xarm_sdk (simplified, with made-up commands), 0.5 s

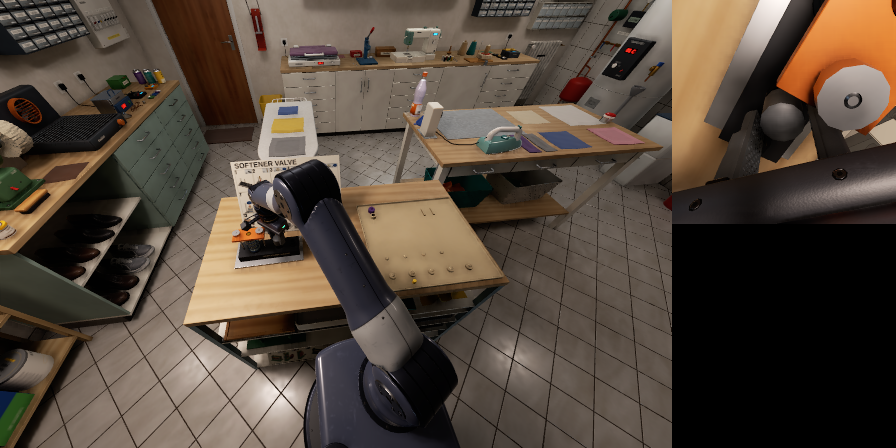R 562 286 80, 0 -1 -100, 67 74 0, 38. Base. Head -8 49. Camera 19 143 754, 65 -10 -75, -15 -99 0
arm.set_servo_cartesian([562.4, 286.4, 79.9, -179.8, 0.3, 137.9])
arm.set_gripper_position(297)
base.move(0.0, 0.0, 0.0)
head.move(-8.4, 48.7)

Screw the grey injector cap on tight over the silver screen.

arm.set_servo_cartesian([562.5, 286.6, 79.3, -179.7, 0.3, 138.3])
arm.set_gripper_position(189)
head.move(-8.5, 48.7)
